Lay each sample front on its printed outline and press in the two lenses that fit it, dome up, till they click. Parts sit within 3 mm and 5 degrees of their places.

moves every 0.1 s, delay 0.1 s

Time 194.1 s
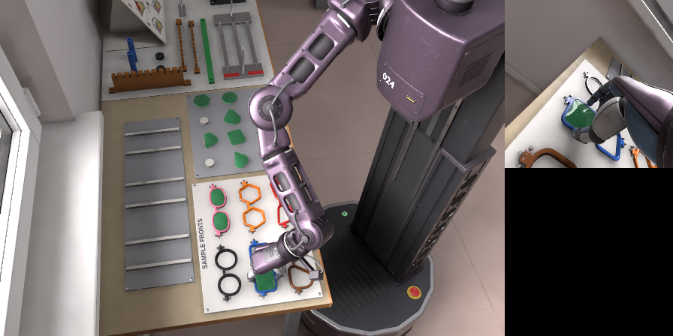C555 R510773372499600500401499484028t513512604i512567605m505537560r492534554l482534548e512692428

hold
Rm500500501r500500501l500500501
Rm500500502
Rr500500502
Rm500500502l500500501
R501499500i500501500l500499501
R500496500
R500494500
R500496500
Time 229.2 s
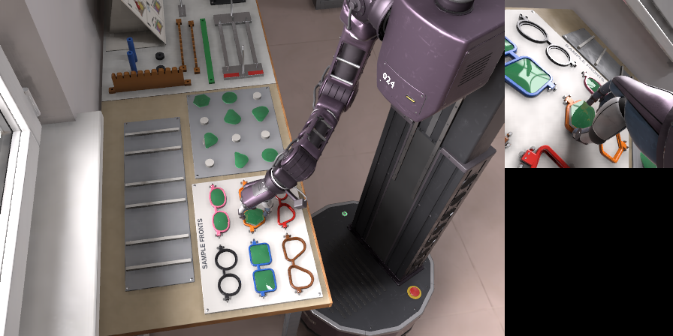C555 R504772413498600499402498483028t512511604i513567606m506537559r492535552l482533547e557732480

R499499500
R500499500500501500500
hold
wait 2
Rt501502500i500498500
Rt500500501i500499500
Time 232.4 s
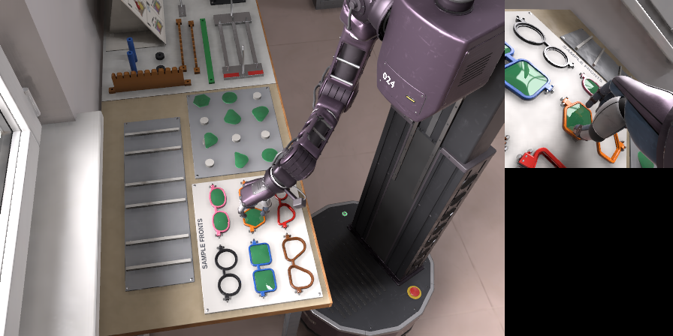C555 R503771413498600499401498484020t513517604i513561605m506537562r492534555l482533550e557732480

Rt500504500i500496500
Rt500504500i500496500
Rt500504500i500496500
Rt500504500i500496500
Rt500504500i500496500
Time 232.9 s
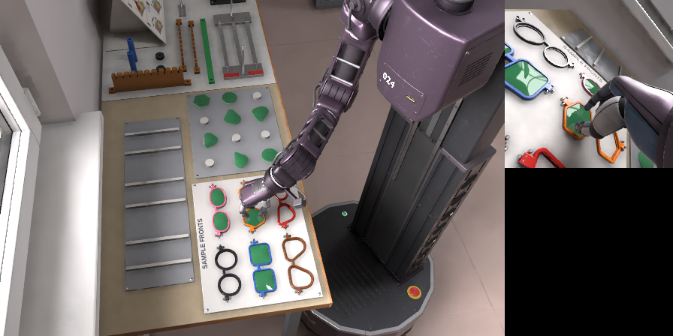C555 R503771413498600499401498484010t513523605i513555605m506537562r492534555l482533550e557732480

Rt499505500i500495500
Rt499505500i500495500
Rt500505500
Rt501504499i501496499
R500501499t501508497i501492497m500500498r500501498l501500499
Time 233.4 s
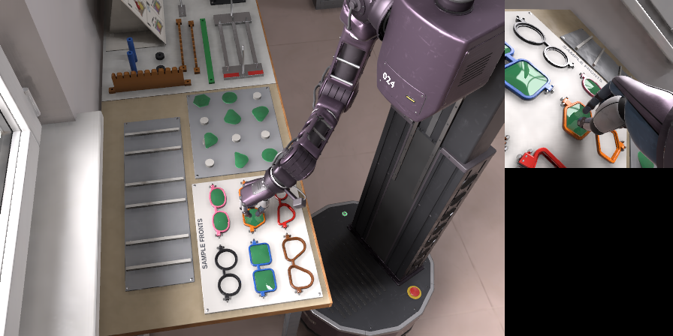C555 R503771413498600499401498484000t513530605i513548605m506537562r492534555l482533550e557732480

R500503499t500502499i500498499m499500500r500501500l501500500
R500505499t500505499i501496499m500500499r500500499l500500499
R501506499t501509497i502492497m500500497r500500498l500500498
R501506499t501510496i502490496m500500497
R501508500m500500497r500500498l501500498
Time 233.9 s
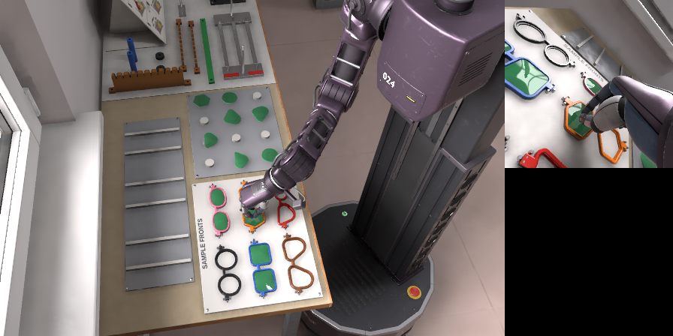C555 R504772413498600499401497484000t513535603i515544604m505537559r492534553l482533548e557732480

Rt501508497m500500497r500500498l501500498
Rr500500498
Rm500500498r500500498l500500498
R499506500m500500498r500500498l500500498
Rm500500498r500500498
Rm500500498r500501498l500501498
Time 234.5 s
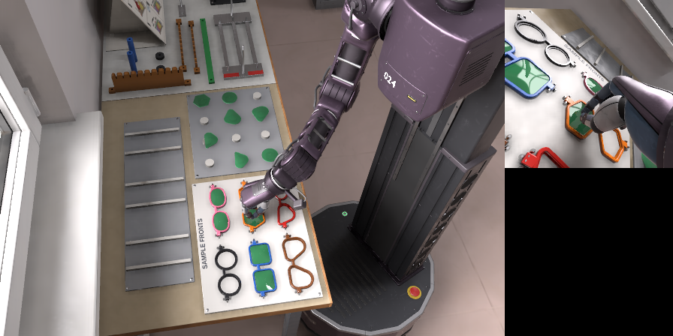C555 R504773413497600498401497484000t512536602i515543604m505537554r492534549l483533545e557732480

R500505500m500501498
hold
Rr499501499l500501499
hold
hold
Rr500501499
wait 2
R500501500t501507498i500493497m500500501r500500501l500500501
R500497500t501501500i500499499m500498503r500499503l501498502
R500493500t500494501i499505501m500500505r500498507l500499504
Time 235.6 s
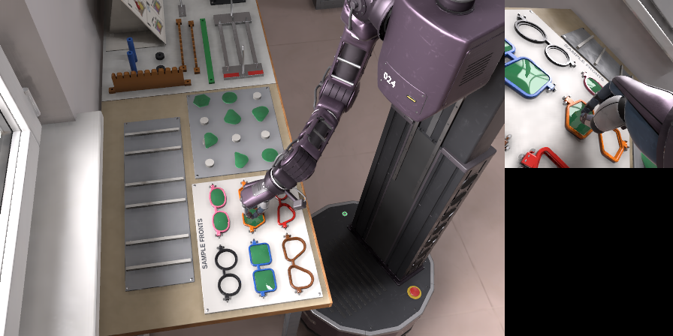C555 R504772413498600499401498484000t512535603i514544604m505538553r492536547l482535543e557732480

R500491500t500492501i499507501m500499505r500499504l500499506
R500494499i499506501l500499505
Rm500500502r500500502
Rm500500502
hold
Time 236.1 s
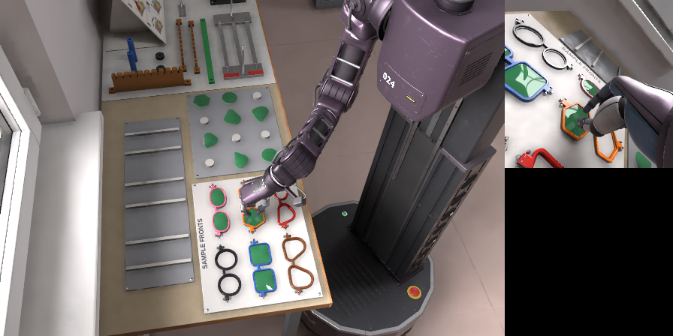C555 R503770413498600499401498484004t512528604i513551605m505537559r492534553l482533549e557732479

Rm500500502r500500502
R500498502t500487500i499513500m500500502
R498496508t500478500i499522500
R495494515t500481500
R492493522500501500500t500489500
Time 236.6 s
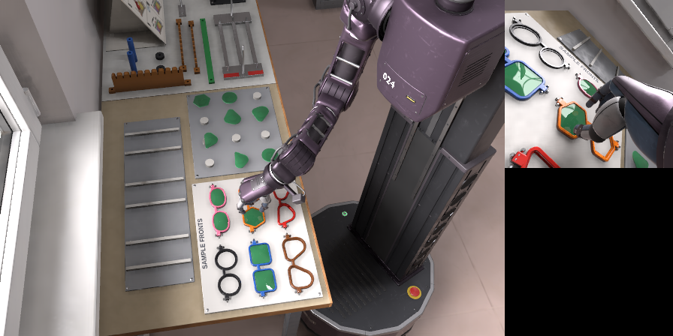C555 R503769416498600499401498484027t512512604i512567605m505537562r492534556l482533550e557732481

R489494530500502500500e506497518
R485497538500504500500e515498517
R484500543500505500500e516497518
R484503546501506500500
R483503547501506500500
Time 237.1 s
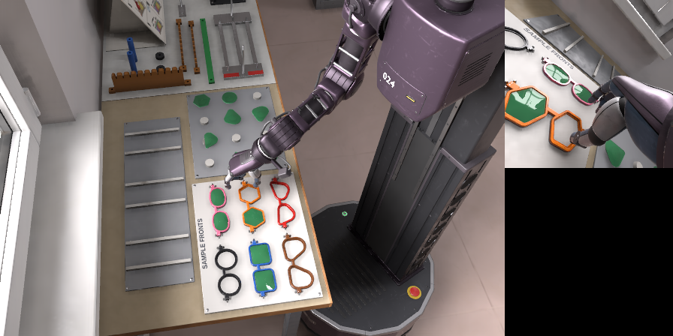C555 R495767436498600499400498491037t512505604i512573605m505537562r492534556l482533550e561730493

R481502546501506500500
R482500545500505500500
R483499545501505500500
R483498546501506500500
R482498545501506500500e494487527
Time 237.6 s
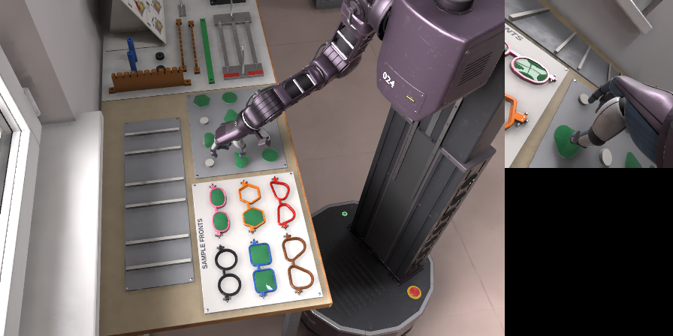C555 R485767461499600500400499501037t512505604i512573605m505537562r492534556l482533550e559725507

R482499545500506500500
R482500547500506500500
R484501547501506500500
R485500546501505500500
R484499546501505500500
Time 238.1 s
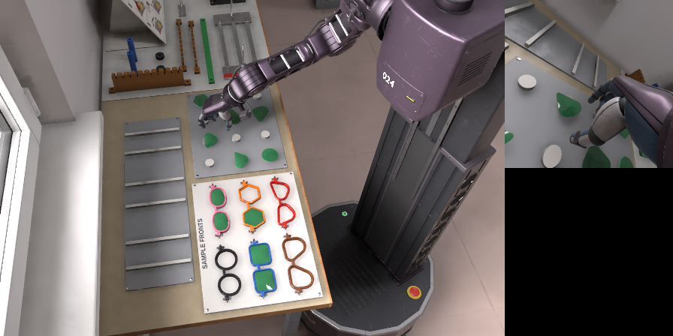C555 R476767482499600500400499510037t512505604i512573605m505537562r492534556l482533550e557719517

R483499546501506500500
R483501543500505500500e492485515
R486504536500504500500
R489505529
R493506521501501501500
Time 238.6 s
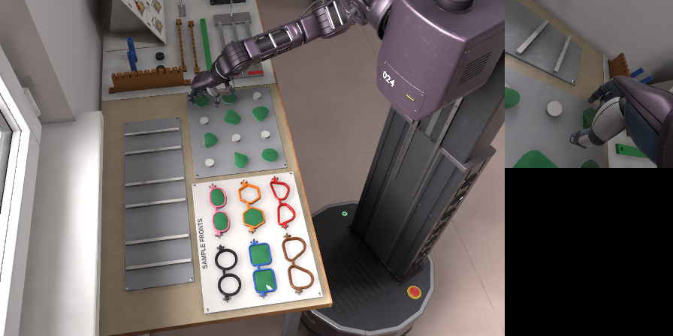C555 R467769505499600500402499518037t512505604i512573605m505537562r492534556l482533550e553711526

R495506514
R496505510
R497503506
hold
hold
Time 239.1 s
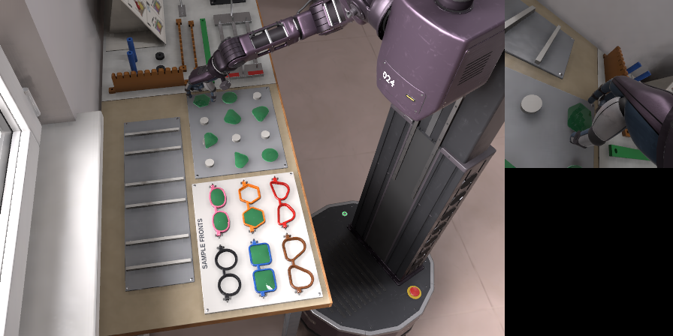C555 R465771511499600501402499518037t512505604i512573605m505537562r492534556l482533550e551710526

hold
R500502499
R500504499
R501505499
R501505499
R500505499
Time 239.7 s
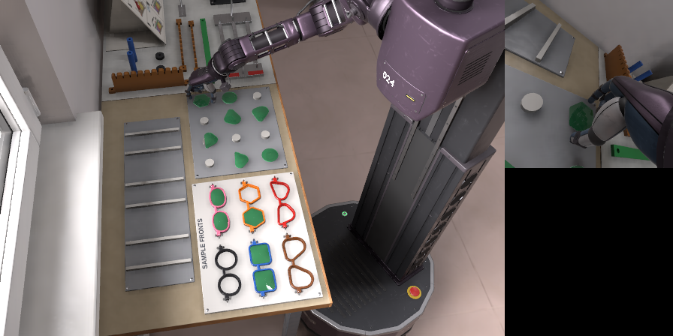C555 R465773511499600501402498518037t512505604i512573605m505537562r492534556l482533550e552711525

R500503499
hold
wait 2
R500500499t500506500i500494500
hold
Rt500505500i500494500
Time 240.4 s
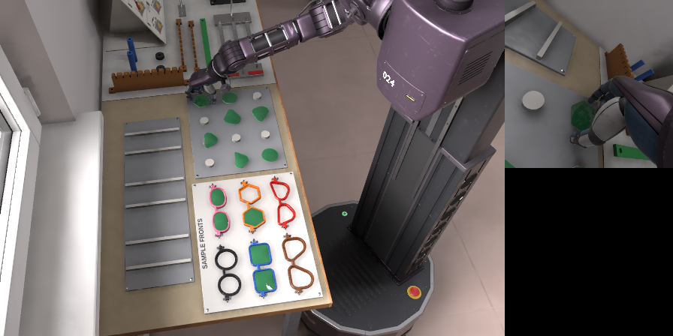C555 R465774511499600501402499518035t512507604i512572605m505537562r492534556l482533550e551711525

Rt500504500i500495500
Rt500499500i501500500
Rt501503500i501497500m500500499r500500499
Rm500500498r500500498l500501499
Rt500504500l500500498
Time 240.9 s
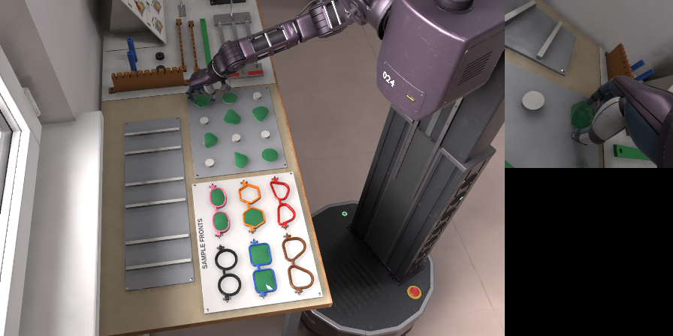C555 R465774511499600501402499518029t513510604i513566605m505537561r492534555l482533549e551711525

Ri500497500m500500498r500500498l500500498
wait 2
R500498499r500500499
R500495499
R501493498
R502492497
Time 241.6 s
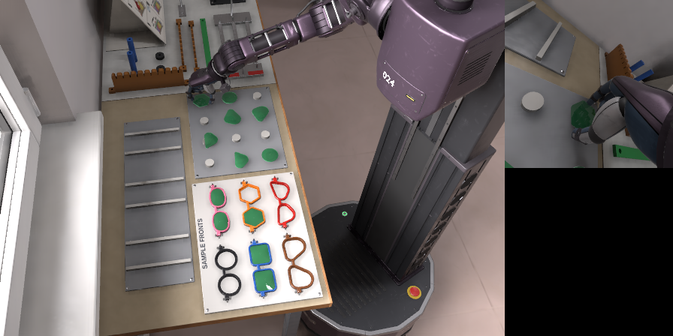C555 R465773511499600501402498518028t513511605i513567605m505537559r492534552l482533548e552711526

R503491494
R504491490
R507493484
R510494477
R514497466500497500500e507508494
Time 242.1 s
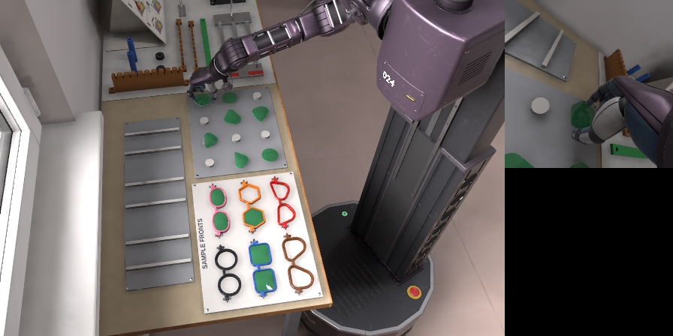C555 R467769506499600501402498518028t513511605i513567605m505537559r492534552l482533548e554712525

R518499457500494500500
R520500454500493500500
R519499454500493500500
R518500454500493500500
R518501452500493499500
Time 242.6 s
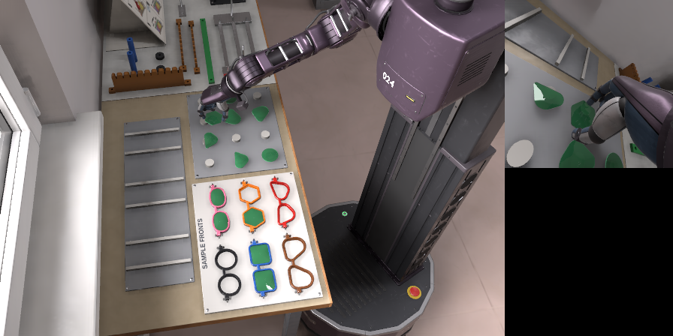C555 R476768487498600501400498510028t513511605i513567605m505537559r492534552l482533548e558717520

R518500454500493499500
R518499454500492500500
R520498453499492500500e503509483
R521498453499493500500
R520499453500493500500
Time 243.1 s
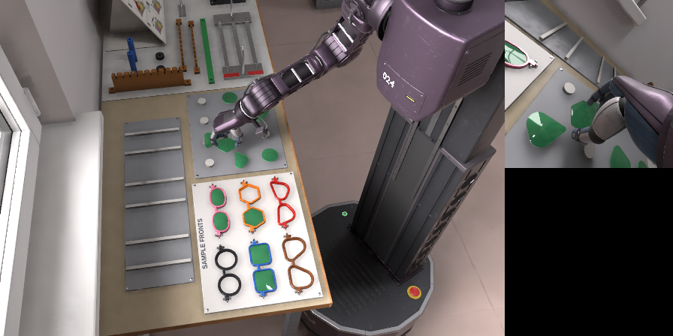C555 R487768461498600500400498495028t513511605i513567605m505537559r492534552l482533548e561724508

R519500453500493499500
R519501455500493499500t501503500
R518504460500494500500
R514506469499496500500
R511507476e502504486
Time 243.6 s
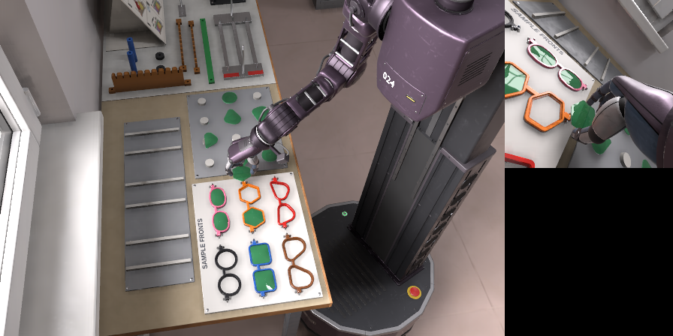C555 R497769439499600501401499484028t513511605i513566605m505537559r492534552l482533548e564729495

R508507483
R506506487
R505504490
R504503492
hold
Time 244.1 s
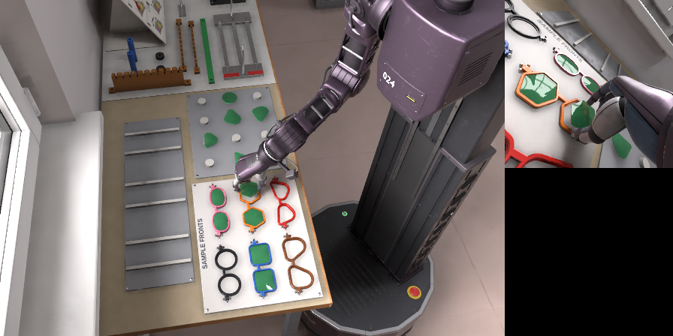C555 R501772432499600500401499483028t513511605i513566605m505537559r492534552l482533548e565730491

hold
R500500499
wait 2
R499500499
R499500498501499501500
hold
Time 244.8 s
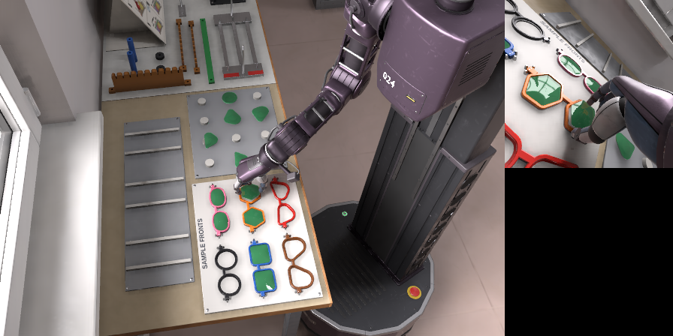C555 R501772431499600500401499483028t513511605i513566605m505537559r492534552l482533548e565731490

R500500499
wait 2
Rt500502500i500498500
Rt501500500i500499500
Rt500498500i500502500
Rt500497500i500503500
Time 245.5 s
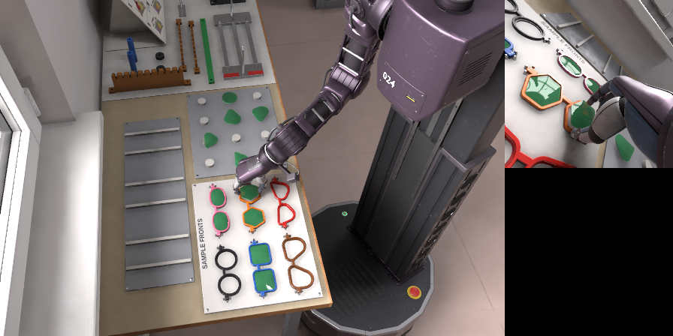C555 R501772431498600500402498482029t514510605i513567605m505537559r492534552l482533548e564731490

hold
Ri500502500m500500501r500500501l500500501
Rm500500502r500500502
Rt499500500m500500502l500500501
Rm500500502r500500502l500500501
Rl501500501
hold
Rl500500501
R500499499
R499497499
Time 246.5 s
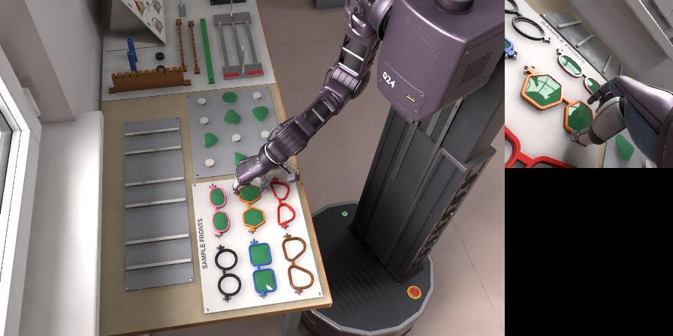C555 R501772431498600500402498482033t512508605i513570605m505537562r492534555l482533550e564731490

hold
hold
hold
Rt500505500i500495500
hold
Ri500495500
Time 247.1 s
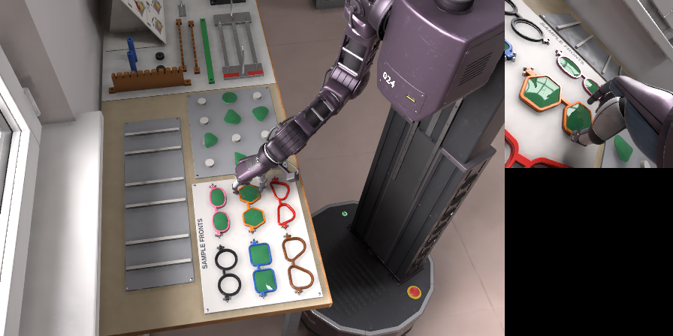C555 R500771431498600500402498482032t512509605i513569605m505537562r492534555l482533550e564731490

Rt500504500i500495500
Rt500504500i500495500
Rt500504500i500495500
Rt500504500i500495500
Rt500505500i500495500
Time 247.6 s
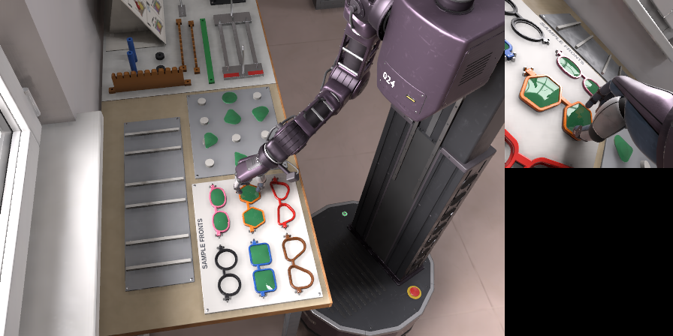C555 R500771431498600500402498482021t513515605i513561605m505537562r492534555l482533550e564731490

Rt500505500i500494500
Rt500505500i500494500
Rt500505500i500494500
Rt500505500i501494500
Rt500505500i501495500
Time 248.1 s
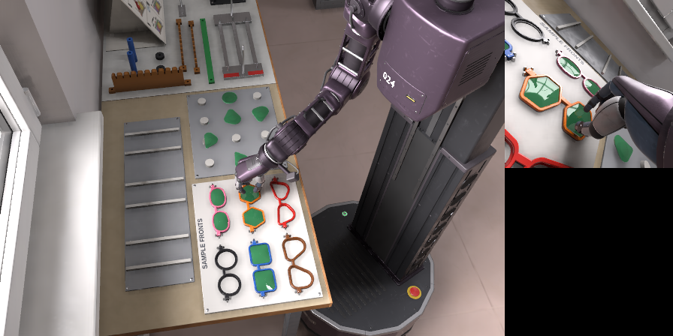C555 R500771431498600500402498482008t513523605i513551606m505537562r492534555l482533550e564731490

Rt500505500
Rt500506500
R501501500t500504499i500496499
R501503500t500508497i501492497m500500499r500500499l501500499
R500505499t500501500i500501500m500500501r500500501l501500500
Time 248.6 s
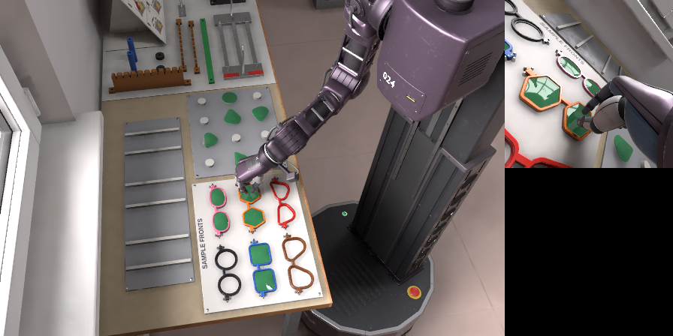C555 R500771431498600500402498482000t513530605i514546605m505537562r492534555l482533550e564731490

R500506499m500500501r500500501
R500507499i500502501
R500508499t501504499i501495499m500500499r500500499l500500499
Rt501508497i501490496m500500497r500500497l500500498
R500507499t501507498i501493497
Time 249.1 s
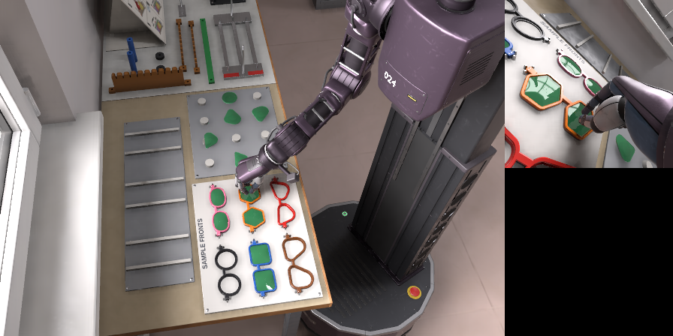C555 R500772431498600500402498482000t512533604i514546605m505537562r492534556l483533550e564731490

R500506500t501504499i501497499m500500497r500500498l500500498
R499505500t501502500i500499500m500500497r500500498l500500498
Rr500500498
Rt501501500i500499500m500500498r500500498l500501499
Rt501500500i500501500r500501499
